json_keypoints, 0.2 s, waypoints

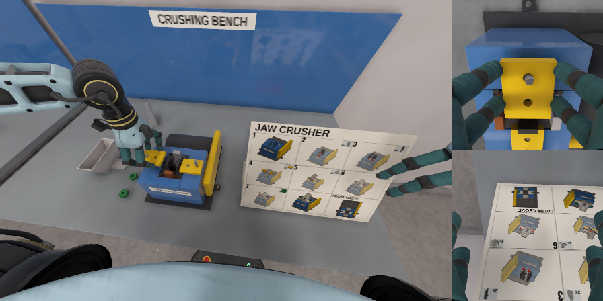R 284 -369 271, 0 0 -100, 0 100 0, 112, tips 19 -66 131, 19 66 131, -19 66 131, -19 -66 131. L 363 254 182, 0 0 -100, 100 -4 0, 42, tips 18 30 130, 19 -29 131, -19 -29 130, -19 30 131. Camera 127 6 545, 60 5 -80, 9 -100 0
{"right": {"points": [284.5, -368.6, 390.7, 284.2, -434.5, 270.7, 284.1, -302.8, 270.6], "thumb": [18.6, -65.9, 131.1], "index": [18.6, 65.7, 131.2], "middle": [-18.6, 65.7, 131.2], "ring": [-18.6, -65.7, 131.2]}, "left": {"points": [362.5, 254.3, 302.3, 394.0, 252.8, 182.4, 331.7, 255.1, 182.2], "thumb": [18.5, 29.7, 130.0], "index": [18.6, -28.8, 130.7], "middle": [-18.6, -28.8, 130.4], "ring": [-18.6, 29.7, 130.6]}}

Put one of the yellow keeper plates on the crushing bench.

{"right": {"points": [284.0, -368.5, 390.8, 283.7, -434.3, 270.8, 283.7, -302.6, 270.8], "thumb": [18.6, -65.8, 131.2]}, "left": {"points": [361.7, 254.6, 309.9, 385.6, 253.4, 190.0, 338.2, 255.1, 189.9], "thumb": [18.5, 16.5, 126.9], "index": [18.6, -8.9, 125.6], "middle": [-18.6, -8.7, 124.8], "ring": [-18.6, 7.9, 124.8]}}
